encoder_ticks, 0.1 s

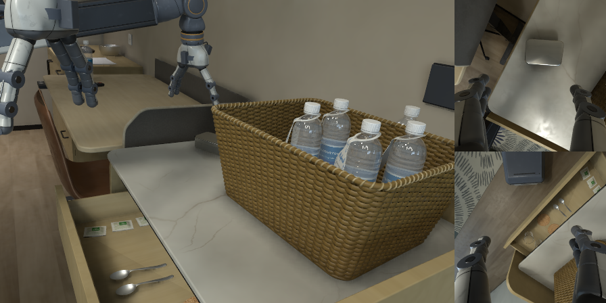R joints -24 114 150 0 -114 -66, 535 51 1164, 0 0 -100, 0 100 0, 126, tips 0 -75 146, 12 74 147, -12 74 147. L joints 40 103 209 -6 -95 121, 539 610 1071, 3 16 -99, 95 -31 -3, 126, tips 0 75 145, 12 -74 147, -12 -74 147. Torso joints 670. Camera 865 -337 1300, -21 91 -36, 96 25 9
1776,3345,150,2050,756,1297,126,0,-75,146,12,74,147,-12,74,147,2498,3217,209,1977,966,3430,126,0,75,145,12,-74,147,-12,-74,147,670

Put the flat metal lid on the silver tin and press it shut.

done
